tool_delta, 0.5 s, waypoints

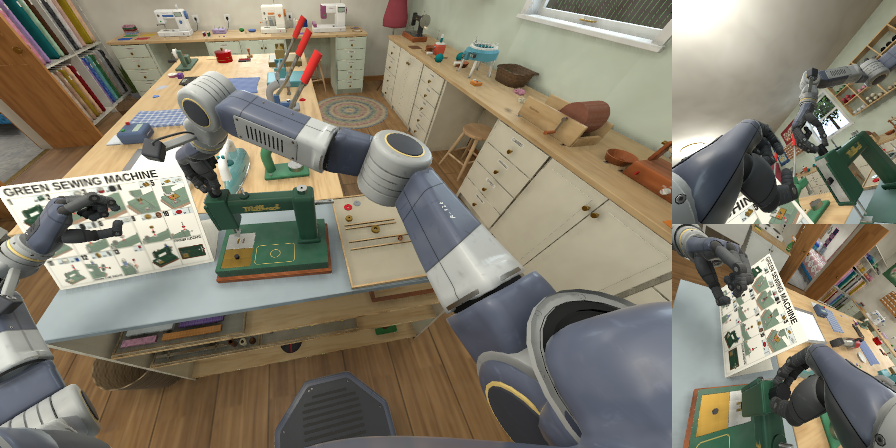R -301 352 410, 0 100 0, -88 0 48, 18, tips 15 26 124, 24 55 125, 6 61 125, -10 42 56, -22 42 51. L -450 352 322, 68 41 61, -29 91 -29, 12, tips 17 -28 106, 17 -66 108, 6 -43 74, -10 -40 66, -21 -39 59. Base. Head -11 50. Camera 624, 0 77 64, 100 0 0

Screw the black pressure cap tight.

R498502499500499542485t502526492i497491497m500487494r500500500l501500501 L500500500t500500500i500500500m500499499r500500500l500500499 B500500500
